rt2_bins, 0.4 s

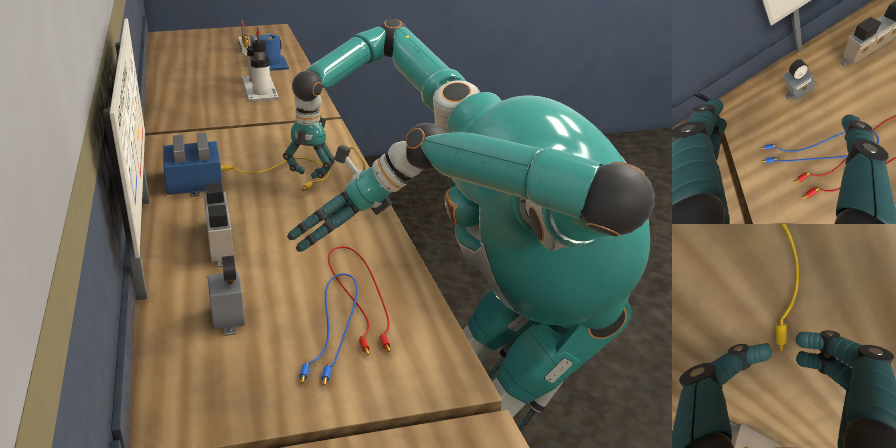R 416 -380 38, 1 2 -100, -82 57 0, 24, tips 0 -21 129, 12 20 130, -12 20 131. L 499 204 240, 71 -22 -67, -51 -82 -26, 126, tips 0 75 145, 12 -74 147, -12 -74 147. Base. Camera 672 1213 859, -17 -84 -51, -98 20 0

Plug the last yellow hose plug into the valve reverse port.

0 127 124 103 132 126 122 207 128 128 128 128 128 128 128 128 128 128 128 128 128 128 128 0 128 128 128 128 128 128 128 128 128 128 128 128
